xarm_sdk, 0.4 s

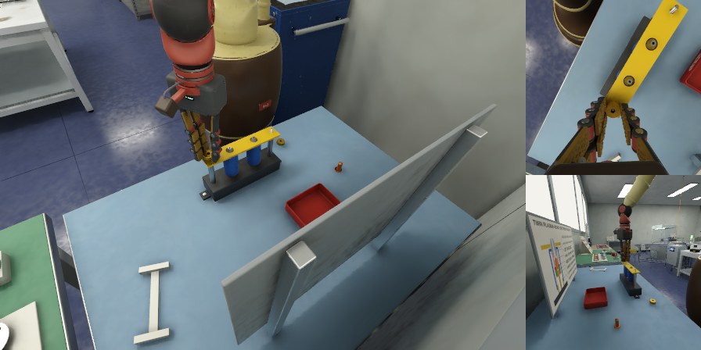R 411 -375 970, 0 0 -100, 91 43 0, 23. Camera 785 -571 1377, -46 45 -76, 67 74 4
arm.set_servo_cartesian([411.3, -374.6, 970.4, -180.0, 0.0, 115.2])
arm.set_gripper_position(146)

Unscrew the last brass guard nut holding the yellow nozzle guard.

arm.set_servo_cartesian([410.5, -374.4, 970.6, -179.9, 0.0, 122.6])
arm.set_gripper_position(242)
